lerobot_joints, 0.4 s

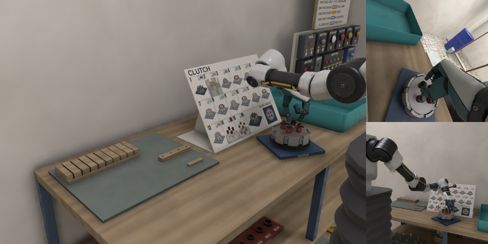R joints 47 9 40 -24 -109 124, 503 -415 98, 0 0 -100, -71 -71 0, 10, tips 15 29 124, 15 65 126, 6 44 74, -10 40 66, -21 39 60. Torso joints 439. Base. Camera -14 593 512, 68 -63 -37, -68 -73 -1
{"j1.pos": 47.1, "j2.pos": 9.2, "j3.pos": 39.6, "j4.pos": -23.8, "j5.pos": -109.0, "j6.pos": 123.5, "grip.pos": 11, "thumb_x.pos": 14.9, "thumb_y.pos": 29.1, "thumb_z.pos": 124.4, "index_x.pos": 14.9, "index_y.pos": 64.7, "index_z.pos": 125.6, "middle_x.pos": 6.3, "middle_y.pos": 43.8, "middle_z.pos": 74.1, "ring_x.pos": -9.6, "ring_y.pos": 40.4, "ring_z.pos": 66.2, "little_x.pos": -21.0, "little_y.pos": 38.9, "little_z.pos": 59.8, "t1.pos": 438.6, "forward.pos": 0.0, "left.pos": 0.0, "turn_left.pos": 0.0}

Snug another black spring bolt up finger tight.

{"j1.pos": 29.4, "j2.pos": 9.6, "j3.pos": 69.1, "j4.pos": -28.7, "j5.pos": -96.5, "j6.pos": 84.7, "grip.pos": 10, "thumb_x.pos": 14.7, "thumb_y.pos": 29.1, "thumb_z.pos": 124.5, "index_x.pos": 14.7, "index_y.pos": 64.3, "index_z.pos": 125.5, "middle_x.pos": 6.2, "middle_y.pos": 43.9, "middle_z.pos": 74.3, "ring_x.pos": -9.6, "ring_y.pos": 40.4, "ring_z.pos": 66.2, "little_x.pos": -20.7, "little_y.pos": 38.8, "little_z.pos": 59.9, "t1.pos": 438.6, "forward.pos": 0.0, "left.pos": 0.0, "turn_left.pos": 0.0}
